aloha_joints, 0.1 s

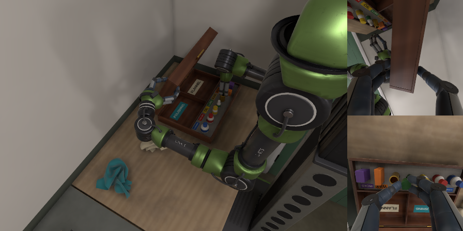R joints -16 -19 126 -39 -110 -99, 322 -212 130, -7 4 -100, -17 98 5, 10, tips 0 -15 145, 12 13 147, -12 12 146. L joints 2 -1 98 -85 63 -20, 492 4 283, -14 -98 -15, 90 -19 40, 44, tips 0 31 146, 12 -30 146, -12 -29 147. Torso joints 736. Base. Camera 114 593 983, 33 -52 -79, -87 -49 -3
[0.042, -0.014, 1.717, -1.479, 1.103, -0.346, 0.35, 0.000, 0.031, 0.146, 0.012, -0.030, 0.146, -0.012, -0.029, 0.147, -0.277, -0.327, 2.201, -0.683, -1.919, -1.719, 0.08, 0.000, -0.015, 0.145, 0.012, 0.013, 0.147, -0.012, 0.012, 0.146, 0.736, 0.000, 0.000, 0.000]

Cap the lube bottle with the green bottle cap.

[0.047, -0.008, 1.714, -1.481, 1.119, -0.343, 0.23, 0.000, 0.022, 0.143, 0.012, -0.020, 0.144, -0.012, -0.020, 0.145, -0.306, -0.286, 2.139, -0.671, -1.930, -1.683, 0.00, 0.000, -0.005, 0.142, 0.012, 0.003, 0.142, -0.012, 0.004, 0.143, 0.736, 0.000, 0.000, 0.000]
